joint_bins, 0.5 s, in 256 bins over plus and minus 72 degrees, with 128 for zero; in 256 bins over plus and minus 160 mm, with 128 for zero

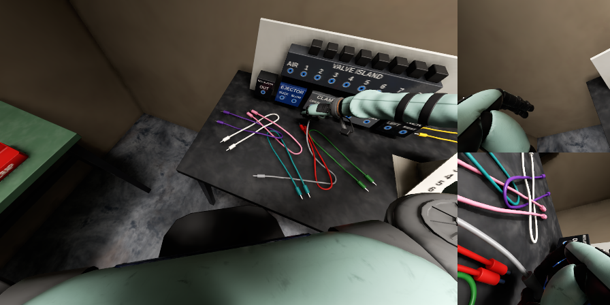R joints 63 92 -88 101 119 -14 -63, 492 -408 47, 37 -22 -90, 51 86 0, 3, tips 16 27 91, 15 47 91, 5 38 53. L joints 145 43 -86 67 143 -115 94, 467 27 567, 0 0 -100, -100 0 0, 81, tips 13 10 103, 18 -89 104, 3 -90 105. Torso joints 274. Base. Head -8 56. Camera 110 -12 533, 47 -8 -88, -14 -99 1

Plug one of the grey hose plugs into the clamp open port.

122 120 141 109 156 104 118 0 128 129 127 128 128 128 128 128 128 128 128 128 128 128 128 128 255 128 128 128 128 128 128 128 128 128 128 128 128 128 128 128
